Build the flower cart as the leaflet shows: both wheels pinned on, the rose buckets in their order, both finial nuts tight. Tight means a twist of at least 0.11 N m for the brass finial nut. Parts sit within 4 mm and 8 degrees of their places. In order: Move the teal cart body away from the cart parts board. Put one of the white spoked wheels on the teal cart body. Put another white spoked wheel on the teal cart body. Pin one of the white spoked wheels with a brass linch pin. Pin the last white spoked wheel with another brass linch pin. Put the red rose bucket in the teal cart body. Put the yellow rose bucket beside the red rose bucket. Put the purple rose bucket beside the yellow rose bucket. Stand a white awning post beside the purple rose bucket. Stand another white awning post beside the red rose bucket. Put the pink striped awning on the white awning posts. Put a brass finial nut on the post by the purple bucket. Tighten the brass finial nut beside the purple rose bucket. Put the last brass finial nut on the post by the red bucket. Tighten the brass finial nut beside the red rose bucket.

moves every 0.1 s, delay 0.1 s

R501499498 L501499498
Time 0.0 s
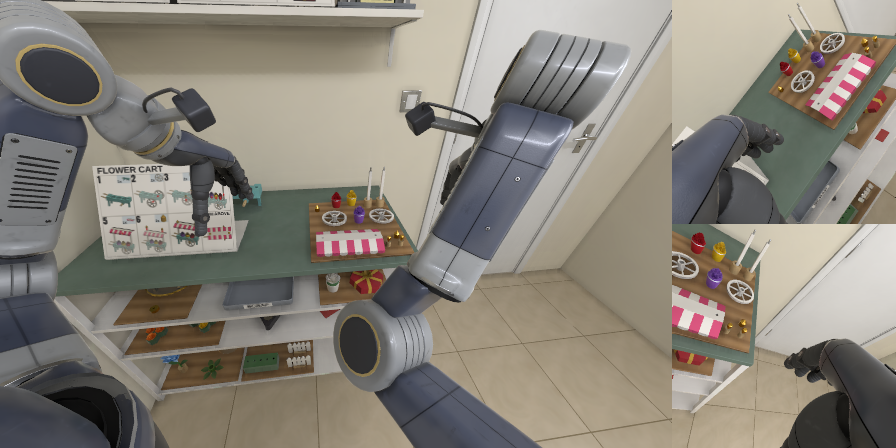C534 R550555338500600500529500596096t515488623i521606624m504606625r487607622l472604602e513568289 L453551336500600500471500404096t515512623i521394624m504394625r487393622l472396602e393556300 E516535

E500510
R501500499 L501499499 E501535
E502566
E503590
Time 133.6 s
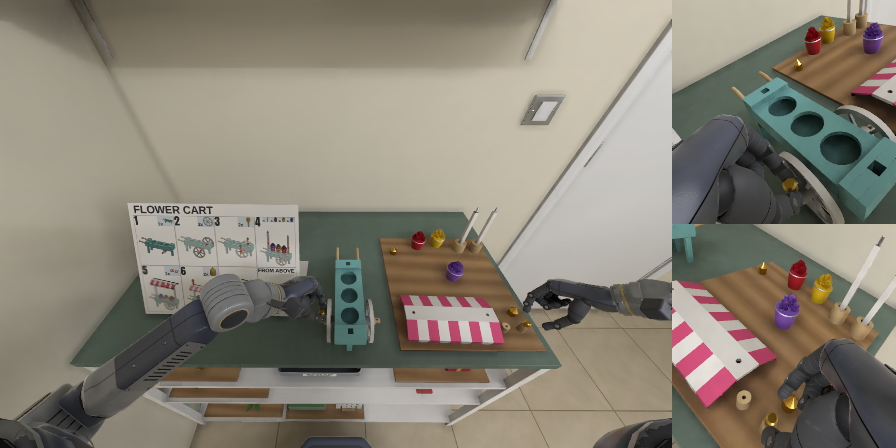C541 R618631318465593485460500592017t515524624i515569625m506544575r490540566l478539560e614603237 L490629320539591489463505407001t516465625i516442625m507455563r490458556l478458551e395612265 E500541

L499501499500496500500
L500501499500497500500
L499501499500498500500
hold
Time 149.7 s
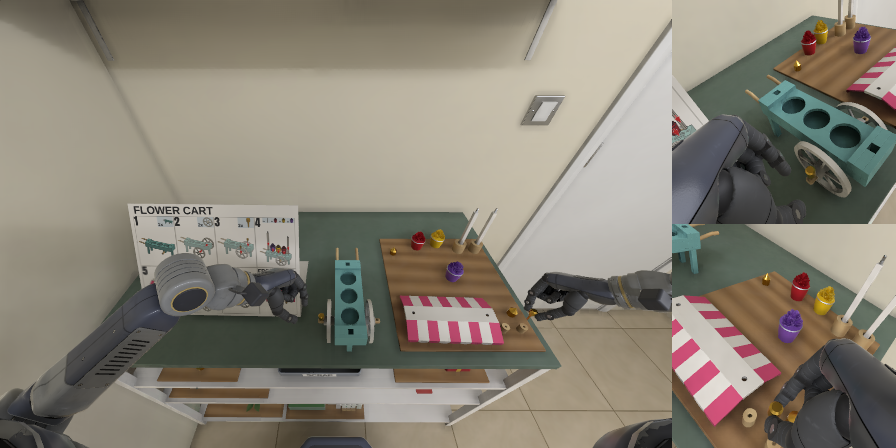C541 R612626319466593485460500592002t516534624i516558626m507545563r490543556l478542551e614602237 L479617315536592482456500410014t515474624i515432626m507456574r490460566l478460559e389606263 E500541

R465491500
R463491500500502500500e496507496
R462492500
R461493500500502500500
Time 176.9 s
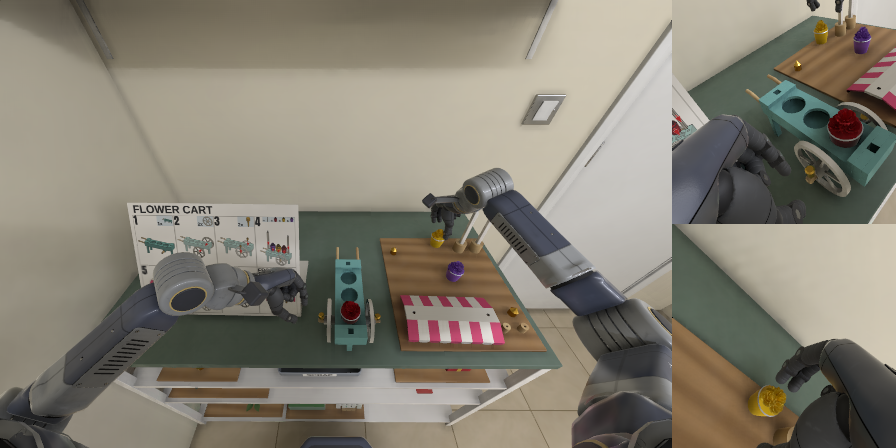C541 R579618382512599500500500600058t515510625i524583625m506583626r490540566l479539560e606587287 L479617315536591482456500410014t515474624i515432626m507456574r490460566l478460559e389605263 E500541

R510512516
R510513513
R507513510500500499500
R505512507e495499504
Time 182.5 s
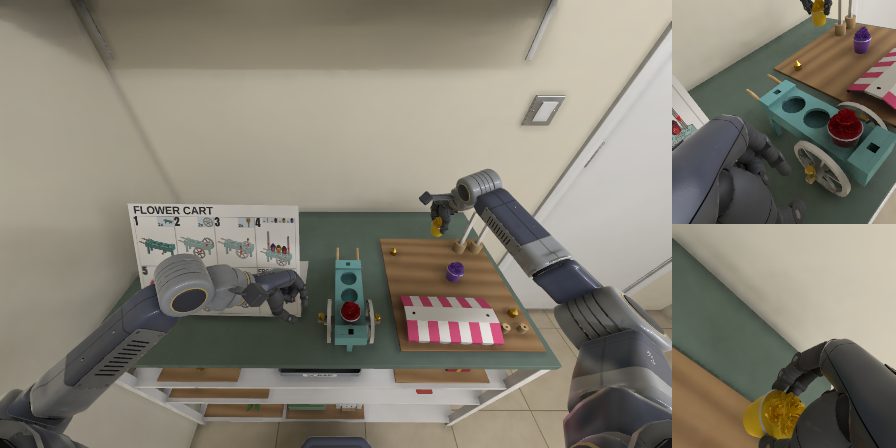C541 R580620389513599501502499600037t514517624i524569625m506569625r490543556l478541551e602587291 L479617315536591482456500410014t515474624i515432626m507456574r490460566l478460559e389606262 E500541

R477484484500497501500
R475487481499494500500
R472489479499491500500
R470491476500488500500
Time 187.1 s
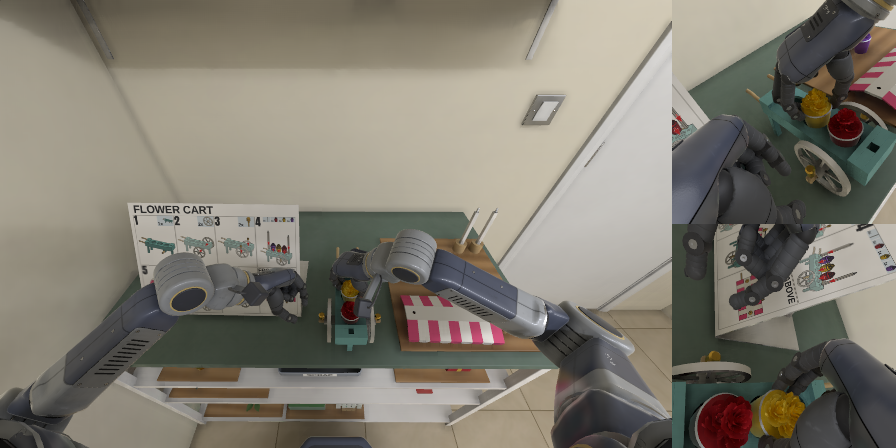C541 R507623331506599510419499559037t515517624i524569625m506569625r490543556l478542551e596597290 L479617315536591482456500410014t515474624i515432626m507456574r490460566l478460559e389605263 E500541

R500503499
R500502499
Rt500513498i500494499
hold
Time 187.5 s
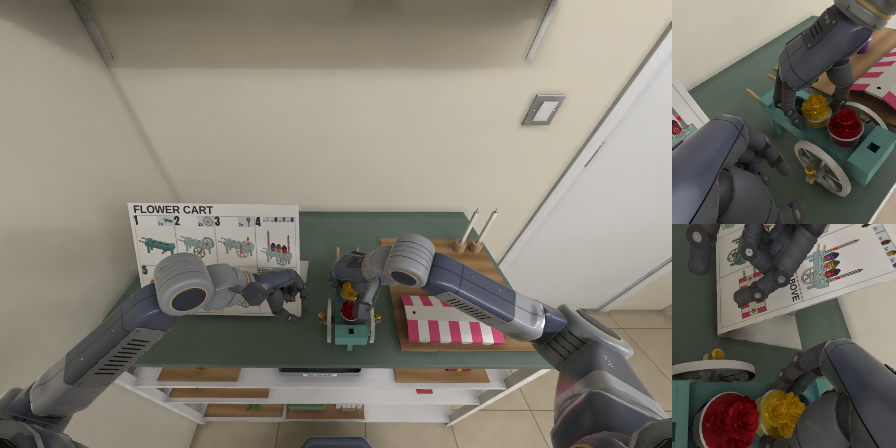C541 R507625331506599510419499559037t515517624i524569625m506569625r490543556l478542551e596598290 L479617315536591482456500410014t515474624i515432626m507456574r490460566l478460559e389605263 E500541

hold
R501499499t500507499i499497499m500497499
Rt501500500i499500500m500499500
Rt500498500i500502500m500501500
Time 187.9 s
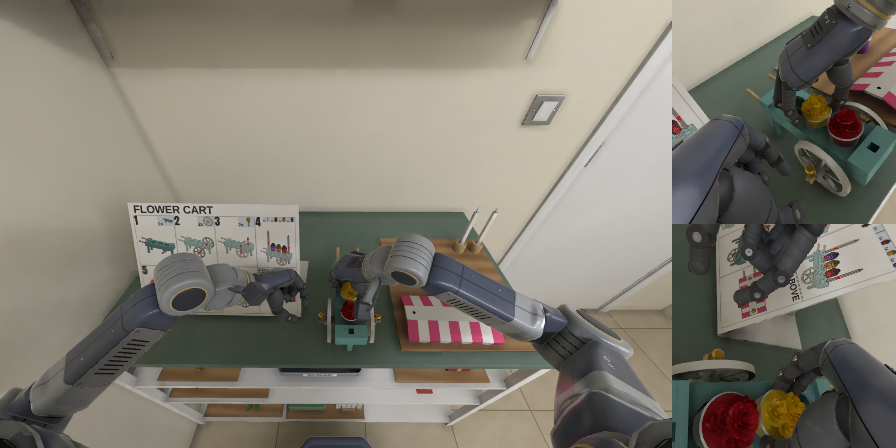C541 R507625331506599510419499559037t514517624i524569625m506569625r490543556l478542551e596598290 L479617315536591482456500410014t515474624i515432626m507456574r490460566l478460559e389605263 E500541

Rt500497500i500503500m500503500
Rt500497500i500504500m500504500
Rt500493500i500510500m500511500r500499502l500499501
R500499499t500495500i500511500m500512500r500496504l501498505
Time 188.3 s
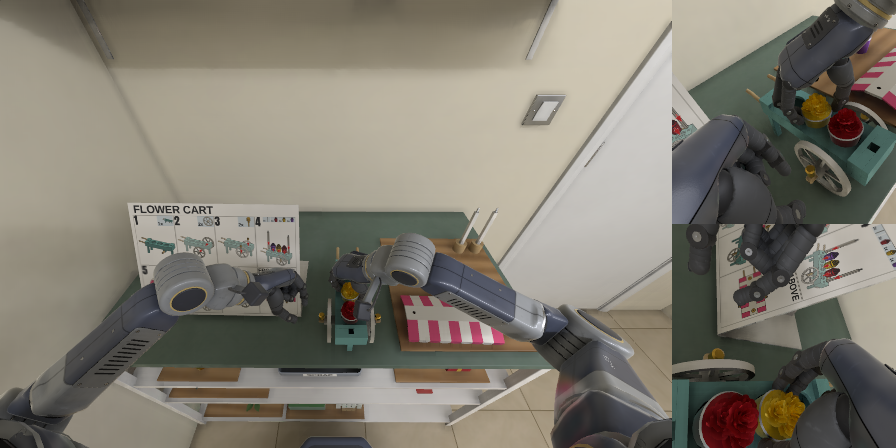C541 R507625331506599510419499559043t515514624i524572625m506572625r490543556l478542551e596598289 L479617315536591482456500410014t515474624i515432626m507456574r490460566l478460559e389605263 E500541

Rt500498500m500509500r500499505l500499503
Rr500499503l501498505
R500498499r500501504l500499504
R500495499
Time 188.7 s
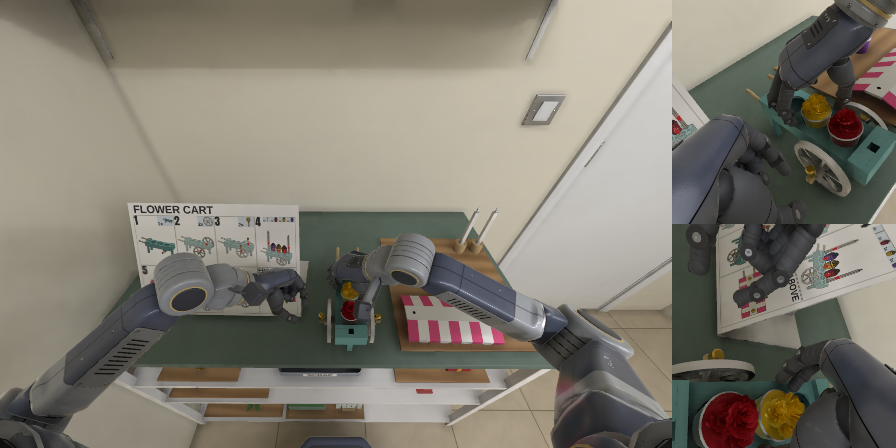C541 R507624331506599510419499559058t515510624i524583625m506583625r490541560l478541555e596598290 L479617315536591482456500410014t515474624i515432626m507456574r490460566l478460559e389605263 E500541

R499491499r500500503l500500502
R499488500
R499486500r500500502l501500501
R500483499r500500502
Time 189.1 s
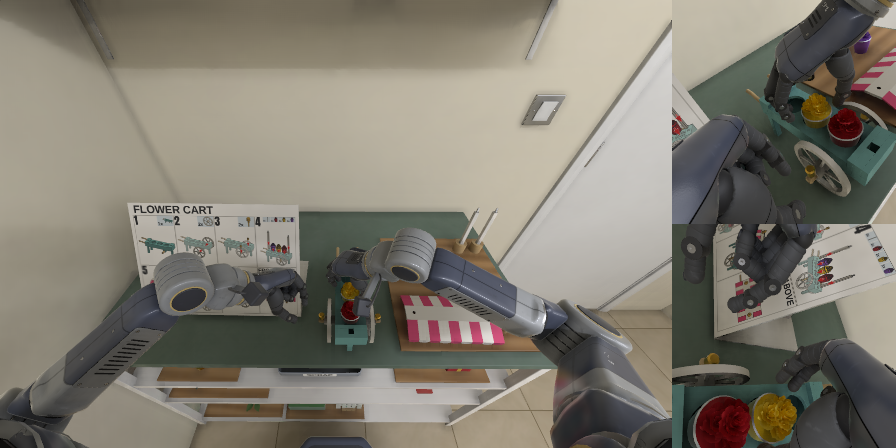C541 R507621331506599511419499559058t515510624i524583625m506584625r490541564l478539559e596597291 L479617315536591482456500410014t515474624i515432626m507456574r490460566l478460559e389605263 E500541

R500480499r500499501
R500478499r500499501
R500478499
R500487498
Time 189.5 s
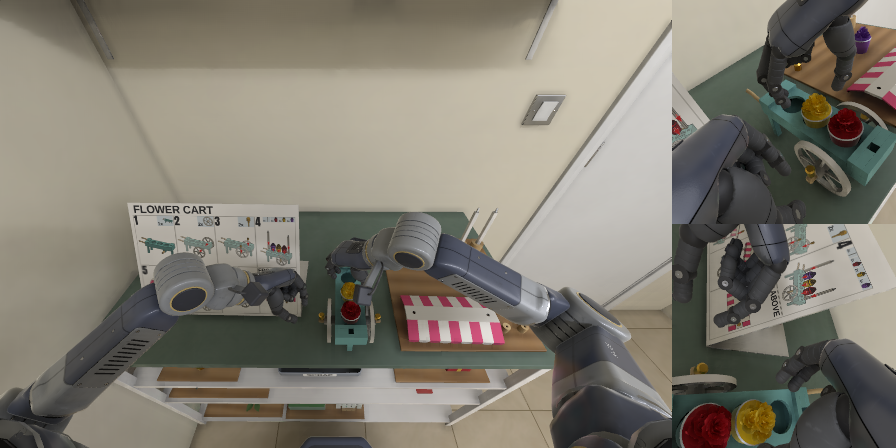C541 R507613332506599511419499559058t515510624i524583625m506584625r490540566l479539559e595592295 L479617315536591482456500410014t515474624i515432626m507456574r490460566l478460559e389605263 E500541

hold
R500499499
hold
R502500500500501500500t500495500i500505500m500505500e502496500
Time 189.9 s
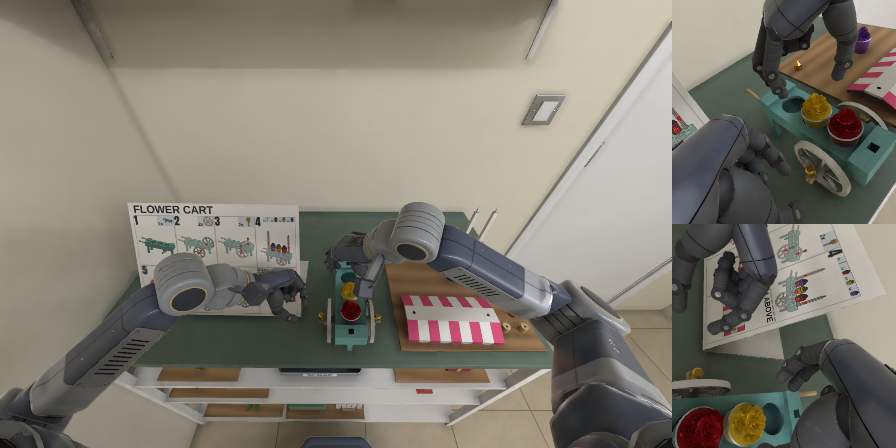C541 R507609331506599510419499559058t515510624i524583625m506584625r490540566l479539559e595590296 L479617315536591482456500410014t515474624i515432626m507456574r490460566l478460559e389605263 E500541

R510500504500504500500
R519499507500507500500
R527499510500509500500
R532499512500511500500
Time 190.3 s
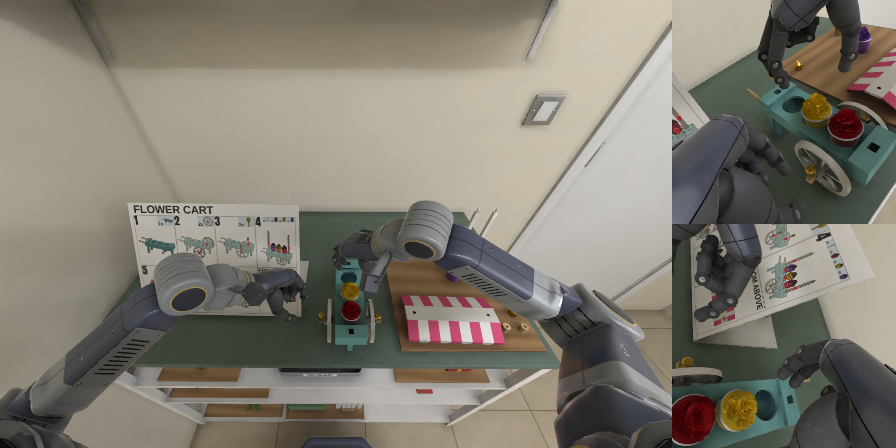C541 R511609333507599510423499564067t514506624i524588625m506588625r490540566l479539559e597590294 L479617315536591482456500410014t515474624i515432626m507456574r490460566l478460559e389605263 E500541

R537499514499513500500
R539499514499514499500e516499483
R540500514500514499500
R540500514500514500500
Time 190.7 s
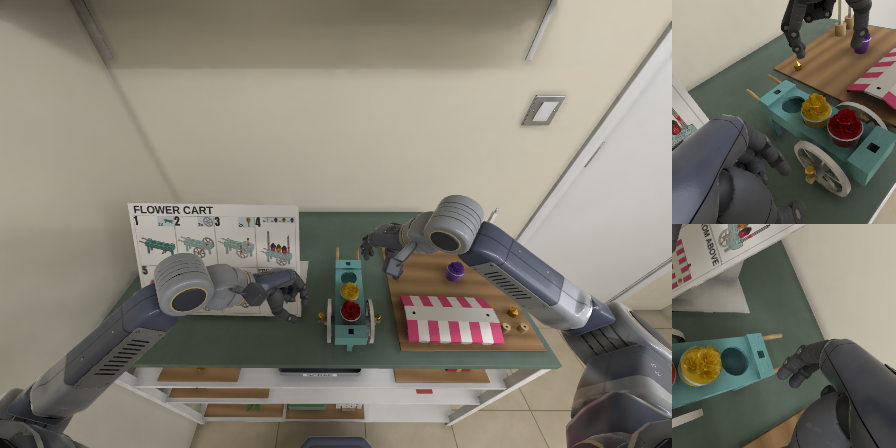C541 R529610340509599507438500579068t514505624i524588625m506588625r490540566l479539559e604591287 L479617315536591482456500410014t515474624i515432626m507456574r490460566l478460559e389606263 E500541

R540499512500514500500
R539498512500513500500e512498485
R538499512500513500500
R537500511500513500500
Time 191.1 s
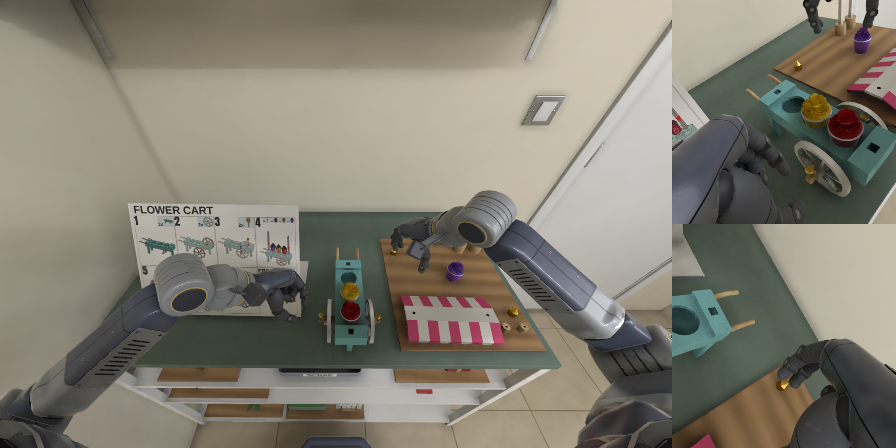C541 R546609346510599505456500590068t514505624i524588625m506588625r490540566l479539559e609592279 L479617315536591482456500410014t515474624i515432626m507456574r490460566l478460559e389606263 E500541

R537501512500512500500
R538503512500512500500
R538508512500512500500e505502488
R537513512500512500500
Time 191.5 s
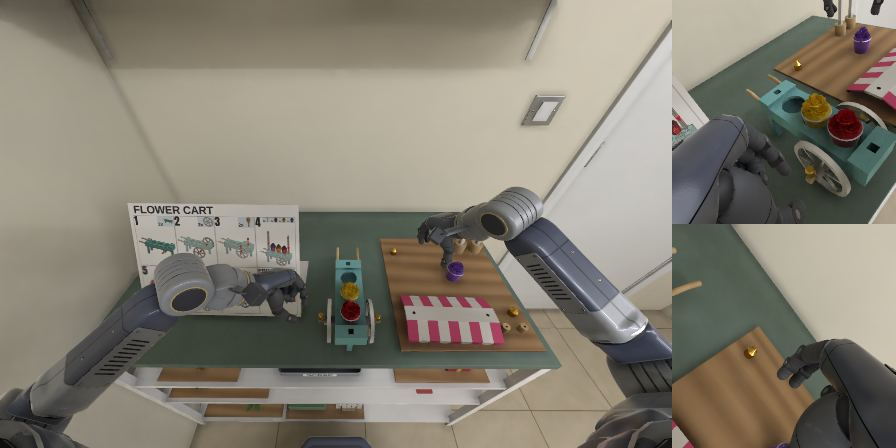C541 R563611352510599502474500597068t514505624i524588625m506588625r490540566l479539559e612593273 L479617315536591482456500410014t515474624i515432626m507456574r490460566l478460559e389606263 E500541

R537517511500512500500
R536518510501512500500
R533517509501511500500e501506490
R528516507500509500500
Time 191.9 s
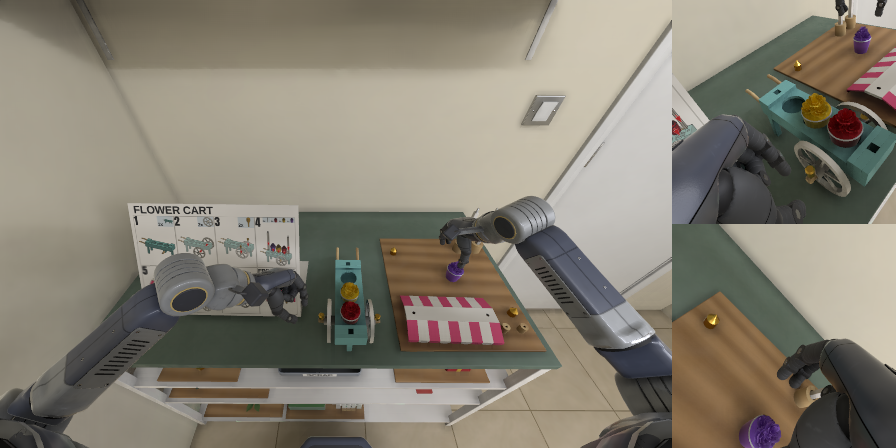C541 R580618357510600501492500600068t514505624i524588625m506588625r490540566l479539559e613596268 L479617315536591482456500410014t515474624i515432626m507456574r490460566l478460559e389606263 E500541

R521512505500507500500
R515508503500505500500
R507503501
hold
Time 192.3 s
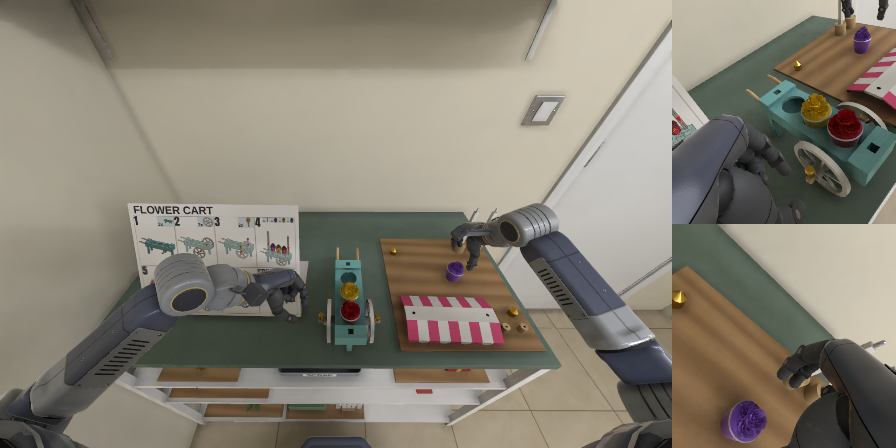C541 R588624359509600499502501600068t514505624i524588625m506588625r490540566l479539559e613598265 L479617315536591482456500410014t515474624i515432626m507456574r490460566l478460559e389606263 E500541

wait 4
R499499499
hold
hold
R499500499
R500504499
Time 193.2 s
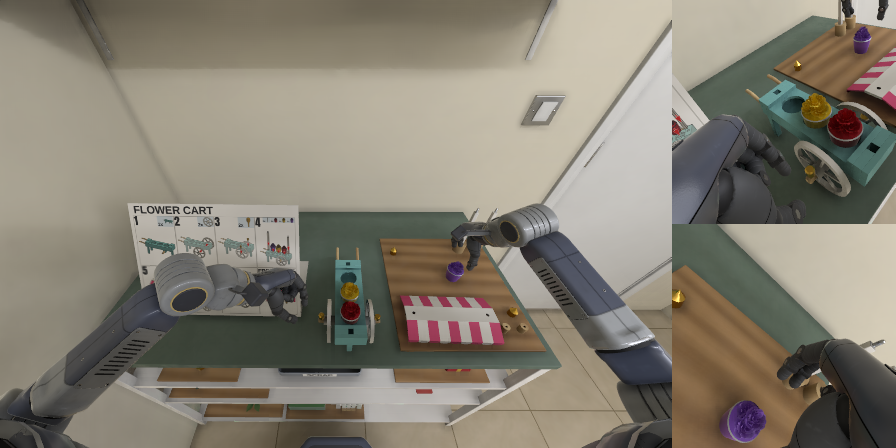C541 R588623359509600499502501600068t514505624i524588625m506588625r490540566l479539559e613598265 L479617315536591482456500410014t515474624i515432626m507456574r490460566l478460559e389606263 E500541

R500508499
R500512499
R499515498
R499517498
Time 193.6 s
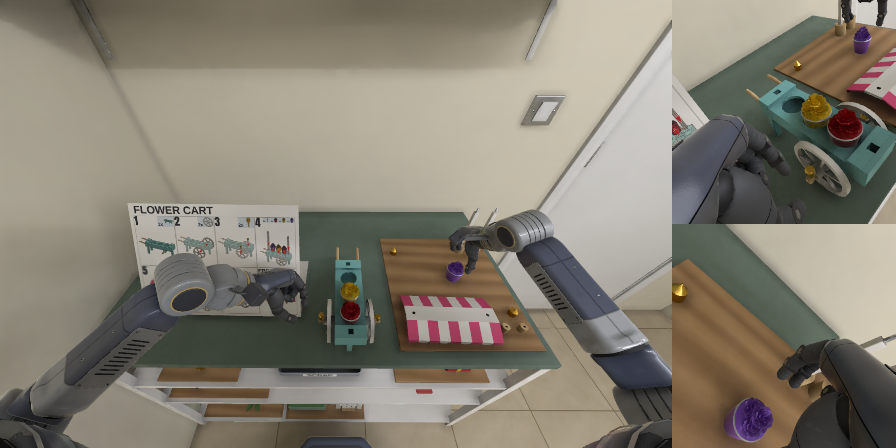C541 R588628359509600499502501600068t514505624i524588625m506588625r490540566l479539559e612600264 L479617315536591482456500410014t515474624i515432626m507456574r490460566l478460559e389606263 E500541

R500517499e497507495
R500518500
R500517499
R500513499
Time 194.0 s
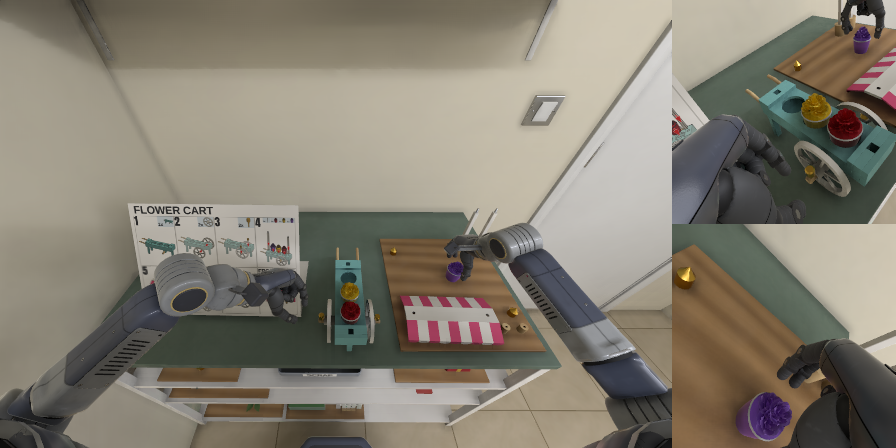C541 R588636359509600499501501600068t514505624i524588625m506588625r490540566l479539559e610603262 L479617315536591482456500410014t515474624i515432626m507456574r490460566l478460559e389606263 E500541

R500507499
hold
hold
hold
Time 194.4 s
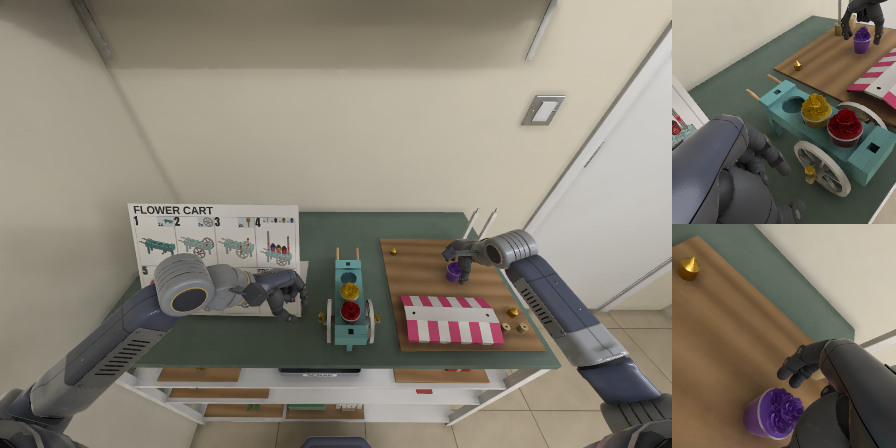C541 R588639359509600499502501600068t514505624i524588625m506588625r490540566l479539559e609605261 L479617315536591482456500410014t515474624i515432626m507456574r490460566l478460559e389606263 E500541

Rt501506500i500495500m500495500
hold
Ri500495500m500495500
Rt500505500i500495500m500495500
Ri500495500m500495500
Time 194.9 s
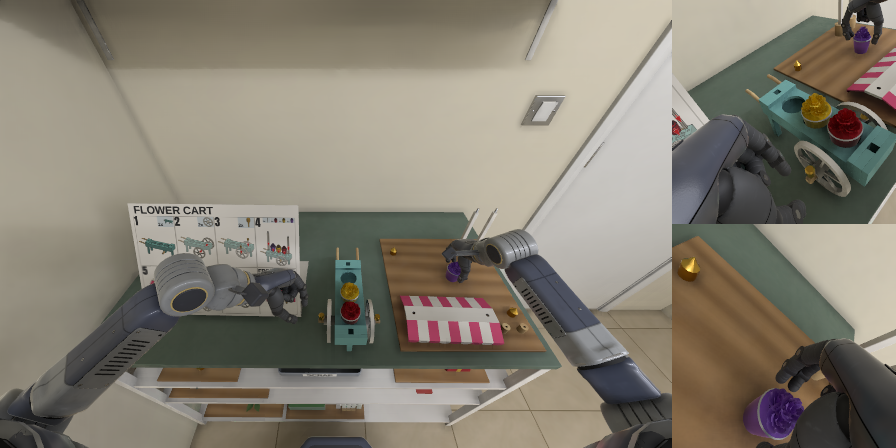C541 R588639359509600499501501600057t515511624i524583625m506583626r490540566l479539559e609605261 L479617315536591482456500410014t515474624i515432626m507456574r490460566l478460559e389606262 E500541

Rt500504500i500495500m500495500
Rt500504500i500495500m500495500
Rt500504500i500495500m500495500
Rt500504500i500495500m500495500
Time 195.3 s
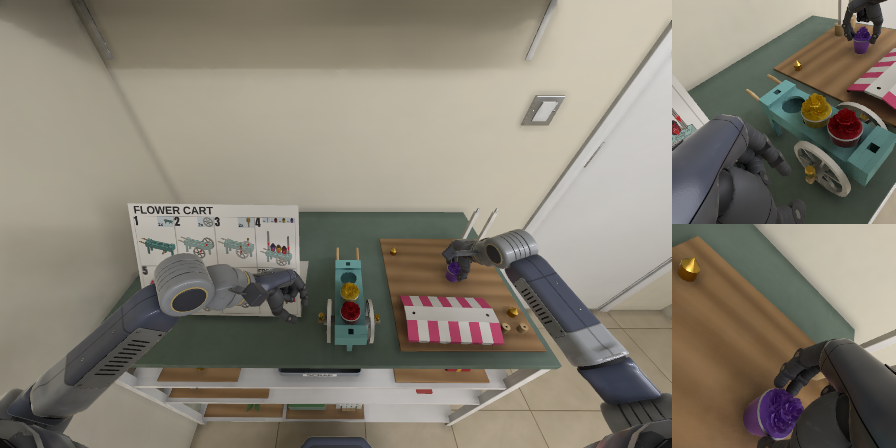C541 R588639359509600499501501600045t515516624i524576625m506577626r490540566l479539559e609605261 L479617315536591482456500410014t515474624i515432626m507456574r490460566l478460559e389606262 E500541

Rt500504500i500495500m500495500
Rt500504500i500495500m500495500
Rt500499500i499500500m500494500
Rt500504499i499498499m500498499r500500499
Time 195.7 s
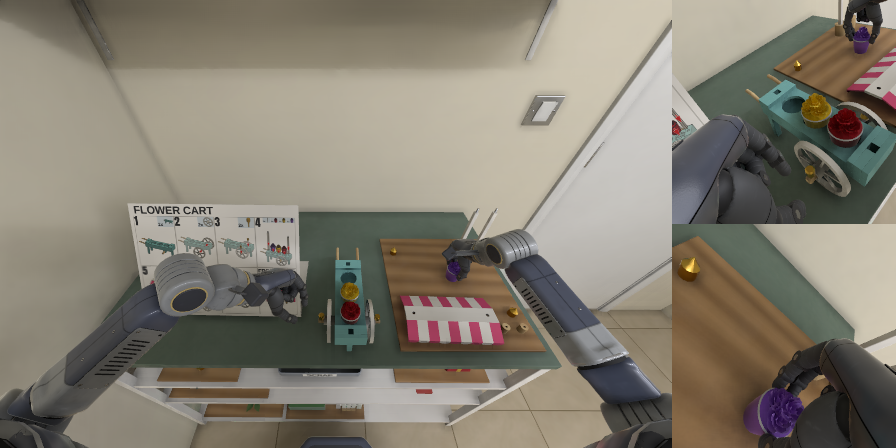C541 R588639359509600499501501600039t515518625i524572626m506572626r490540566l479539559e609605261 L479617315536591482456500410014t515474624i515432626m507456574r490460566l478460559e389606262 E500541

Rt500510498i499497499m500498498r500500498l500500498
R500500499i500496499r500500497
Rm500497499r500500497l500500497
Rt501508499m500496499r500500497
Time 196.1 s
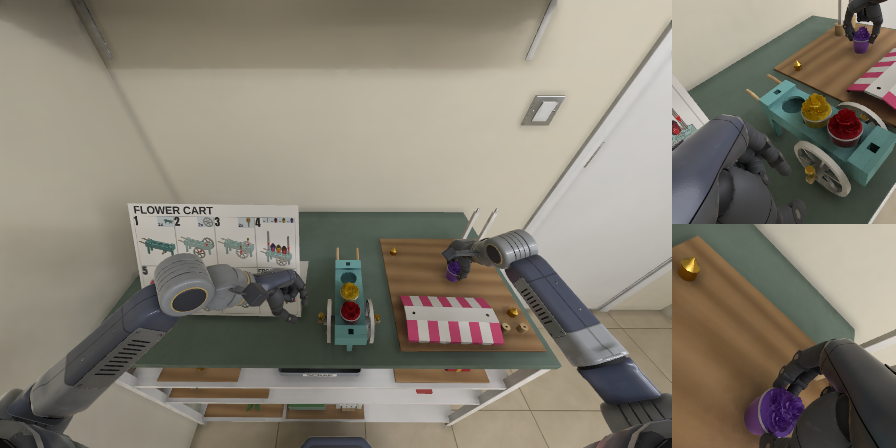C541 R588639359509600499501501600038t515519624i524572625m506572625r490540564l479539558e609605261 L479617315536591482456500410014t515474624i515432626m507456574r490460566l478460559e389606262 E500541

R499499499i499495499r500500497l501500498
R499498499r500500497l501501498
R499496499t501509499r500500497l500501498
R500494499m500496499l500500498
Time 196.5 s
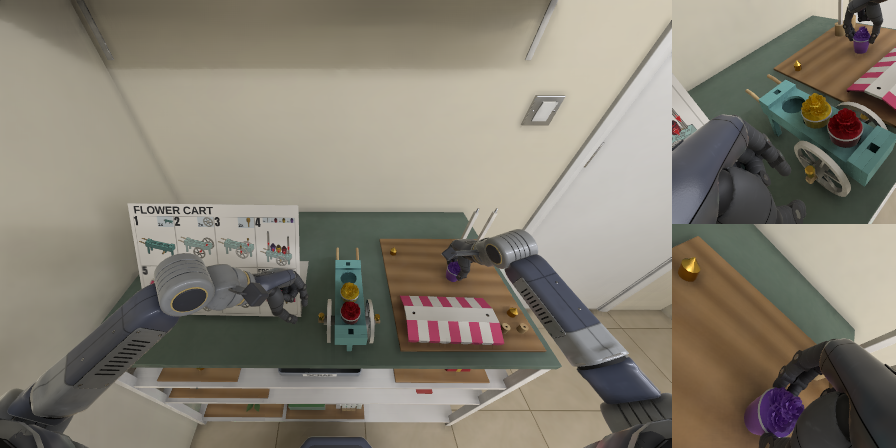C541 R588639359509600499502501600038t515519624i524572625m506572625r491540560l479540555e609605261 L479617315536591482456500410014t515474624i515432626m507456574r490460566l478460559e389606262 E500541

R500491499r500501497l500500498
R499488499t501510499l500501498
R498483499m500495499e506491504
R498475497501499500500i500494499r499501499l500501499
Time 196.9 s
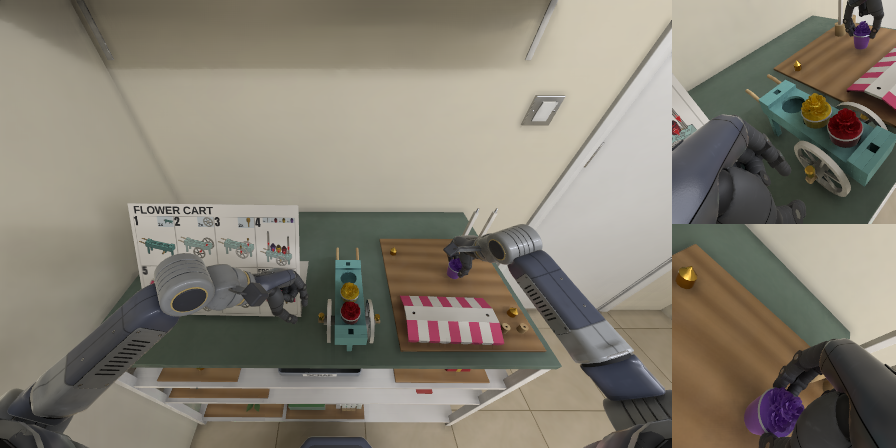C541 R588635359509600499501500600038t515519624i524572625m506572625r491541557l479541552e610604262 L479617315536591482456500410014t515474624i515432626m507456574r490460566l478460559e389606262 E500541

R496468496501497500500l500501499
R493464497500496500500t501511498i499494499r499501499
R490467497500495500500r500501499
R489474497500494500500r500502499e505485508
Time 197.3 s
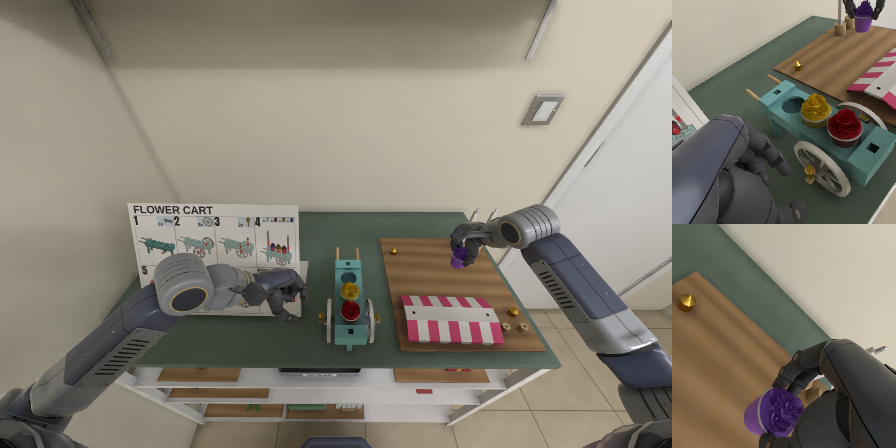C541 R585621358509600501497499600037t515519624i524572625m506571625r490542556l478542551e613598265 L479617315536591482456500410014t515474624i515432626m507456574r490460566l478460559e389606263 E500541

R483480495500492500500
R475483494500489500500t501512498
R467485493500486500500
R460487493500484500500e497493514
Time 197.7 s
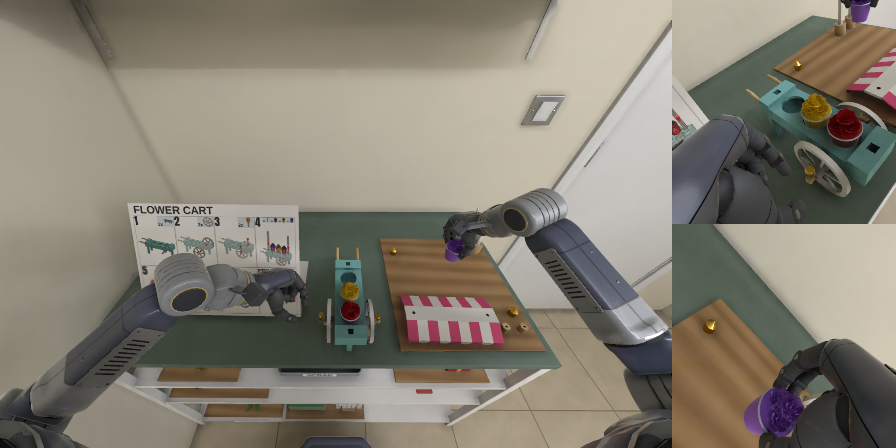C541 R576612356509600502482499598037t515519624i524572625m506571625r490543556l478542551e614593268 L479617315536591482456500410014t515474624i515432626m507456574r490460566l478460559e389606263 E500541

R456489492500483500500
R454490491500482500500
R454492491500482500500e492495519
R456495491500482500500
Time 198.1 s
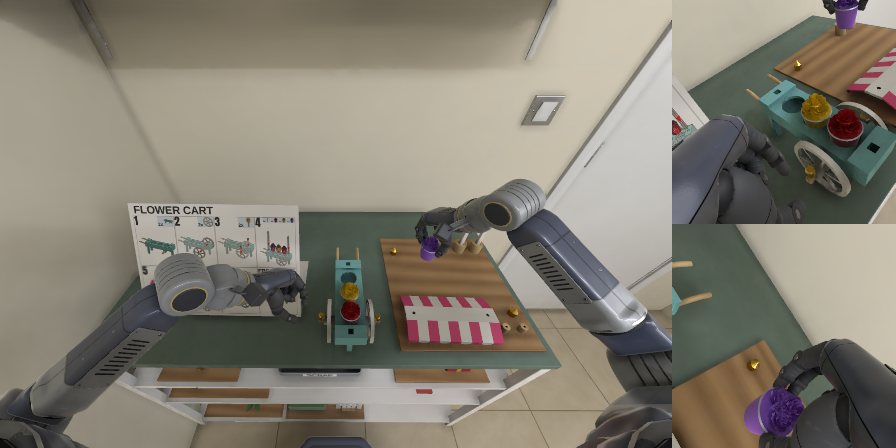C541 R557608353509600505457500590037t515519624i524572625m506571625r490543556l478542551e612591275 L479617315536591482456500410014t515474624i515432626m507456574r490460566l478460559e389606263 E500541

R457497491500482500500
R456499491500483501500e488497519
R456501490500483501500
R455502489500482500500
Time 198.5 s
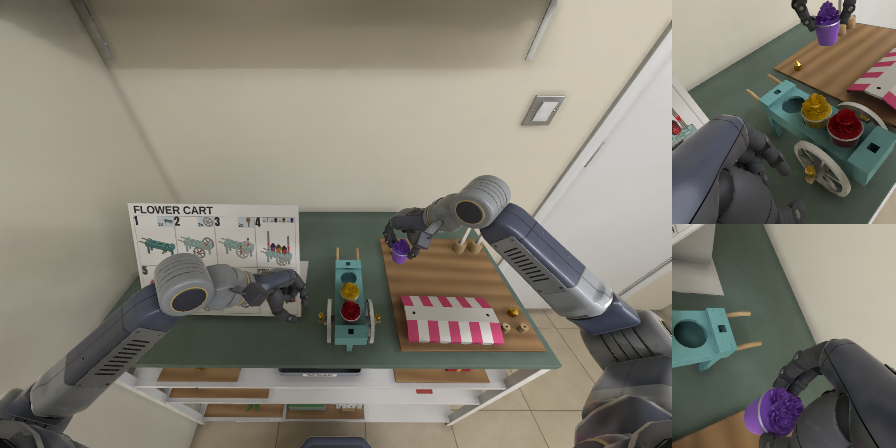C541 R540607350507600506437500578037t515519624i524572625m506571625r490543556l478542551e608589283 L479617315536591482456500410014t515474624i515432626m507456574r490460566l478460559e389606263 E500541

R456503489500483500500
R459503490500484500500
R465503491500486501500e485498516
R471502494500488501500
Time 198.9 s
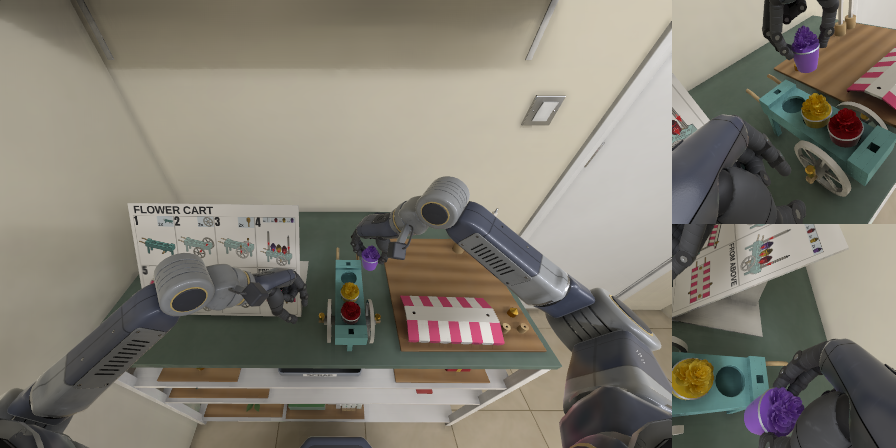C541 R518608345506600508417500556037t515519624i524572625m506571625r490543556l478542551e600589292 L479617315536591482456500410014t515474624i515432626m507456574r490460566l478460559e389606263 E500541

R478504496500490500500
R483508496500492500500
R488510497500495501500
R494509498
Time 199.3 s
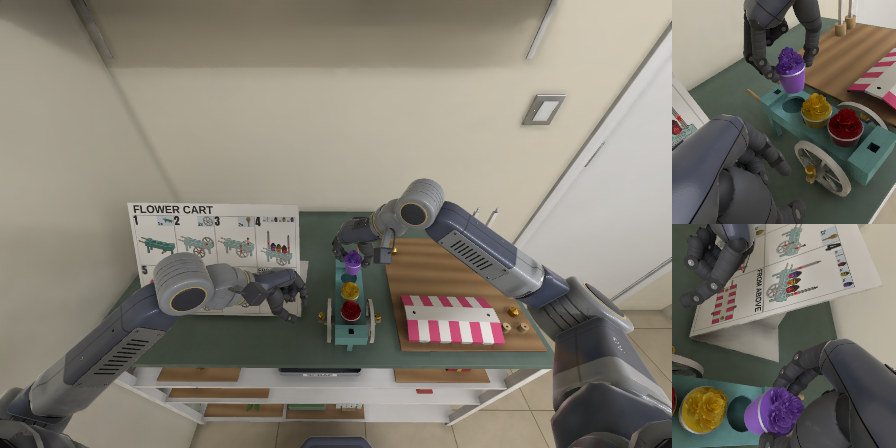C541 R509611344504600508410500544037t515519624i524572625m506571625r490543556l478542551e595589297 L479617315536591482456500410014t515474624i515432626m507456574r490460566l478460559e389605263 E500541

R499509498
R500508499501500500500
R500506499
R500505499
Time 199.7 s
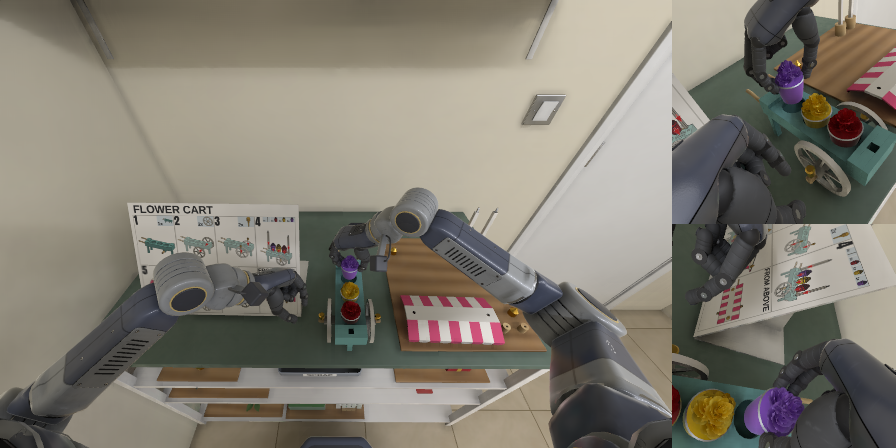C541 R508615344504600509410500543037t515519624i524572625m506571625r490543556l478542551e594591296 L479617315536591482456500410014t515474624i515432626m507456574r490460566l478460559e389605263 E500541

R501503499
R501501499
hold
hold
hold
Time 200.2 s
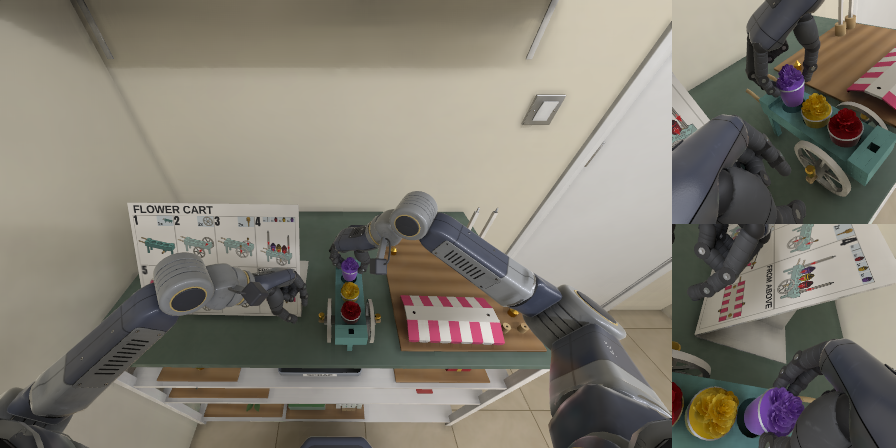C541 R508616344504600509410499543037t515519624i524572625m506571625r490543556l478542551e594593295 L479617315536591482456500410014t515474624i515432626m507456574r490460566l478460559e389605263 E500541

hold
hold
hold
R501500499
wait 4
R499500500
R499502500
R499503500
R499503499
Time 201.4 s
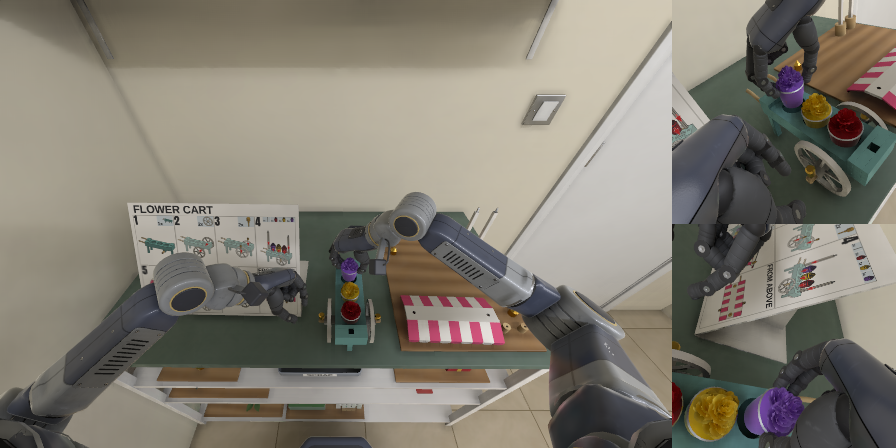C541 R508617344504600509410500543037t515519624i524572625m506571625r490543556l478542551e594593295 L479617315536591482456500410014t515474624i515432626m507456574r490460566l478460559e389605263 E500541

R500504499
R501505499
R501506499
R500507499
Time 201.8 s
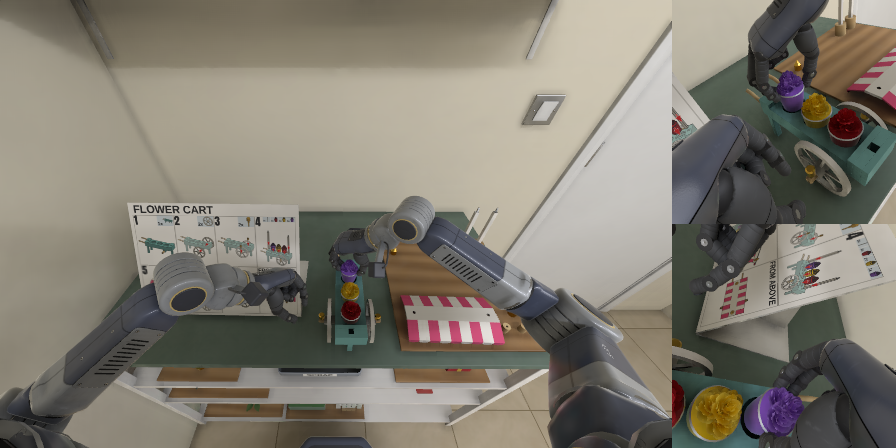C541 R508619344504600509410499543037t515519624i524572625m506571625r490543556l478542551e594594295 L479617315536591482456500410014t515474624i515432626m507456574r490460566l478460559e389605263 E500541

R500507499e501500499
R501507499
R501505499
R500504499
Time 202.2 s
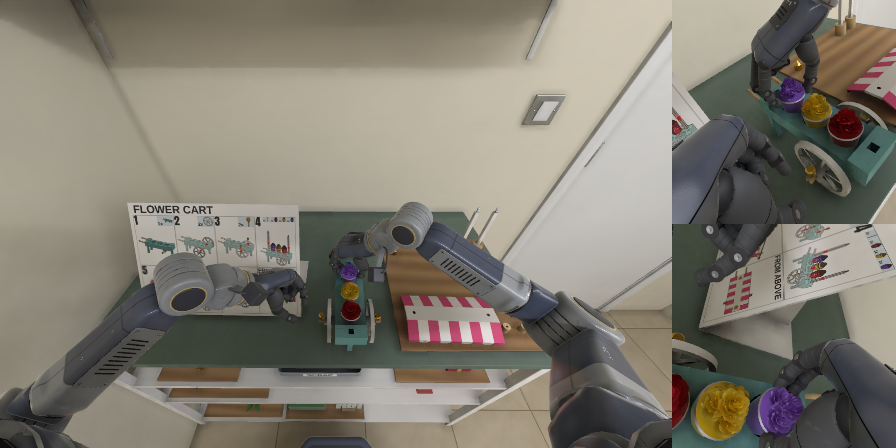C541 R508622344504600509410500543037t515519624i524572625m506571625r490543556l478542551e594595294 L479617315536591482456500410014t515474624i515432626m507456574r490460566l478460559e389605263 E500541

R500503499
R500502498
hold
hold
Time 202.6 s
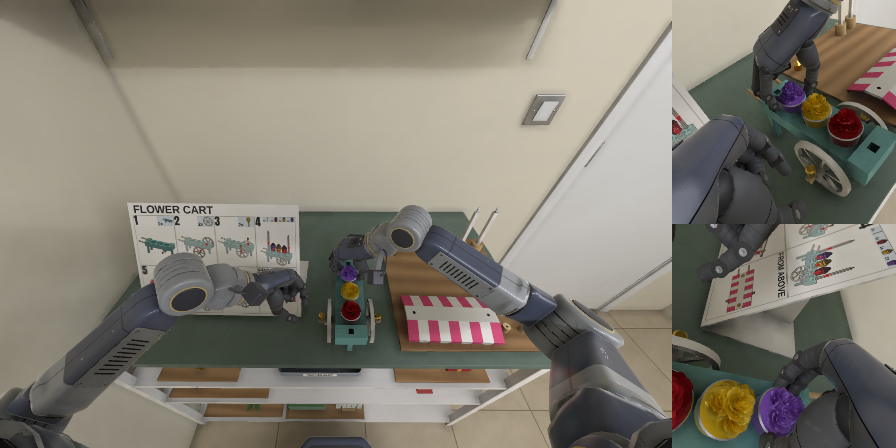C541 R508624344504600509410499543037t515519624i524572625m506571625r490543556l478542551e594596293 L479617315536591482456500410014t515474624i515432626m507456574r490460566l478460559e389605263 E500541

hold
Rt501506499i500497499m500497499
R500498500t499500500i500499500m500499500
Rt500498500i500502500m500502500
Rt500498500i500503500m500503500
Rt500497500i500504500m500504500
Rt500493500i500508500m500509500r500499502l500499501
